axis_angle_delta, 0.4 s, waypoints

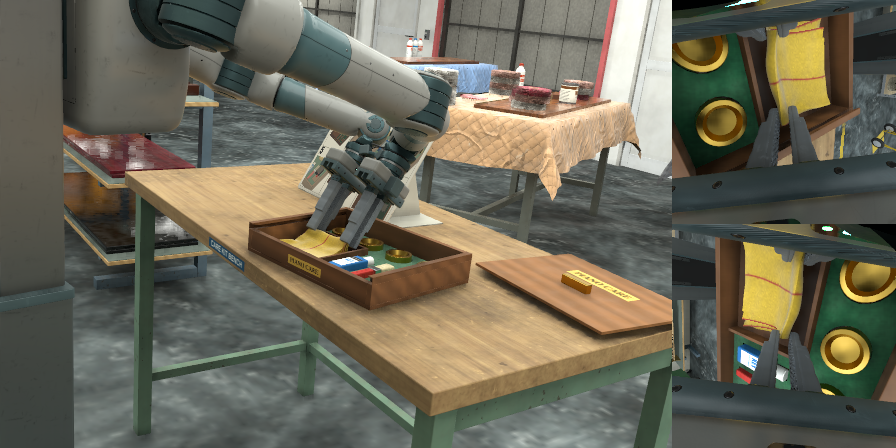R 567 -53 49, -57 0 -82, 82 0 -57, 14. L 569 57 47, -57 0 -82, -82 1 57, 14. Base. Camera -496 -1137 526, 66 70 -28, 74 -66 9

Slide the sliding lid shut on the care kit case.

right position: 2.8 -0.2 5.4; rotation: -0.04 -1.00 -0.01 10.8
left position: 2.9 0.3 5.5; rotation: 0.01 -1.00 0.00 10.5
base: 0.0 0.0 0.0
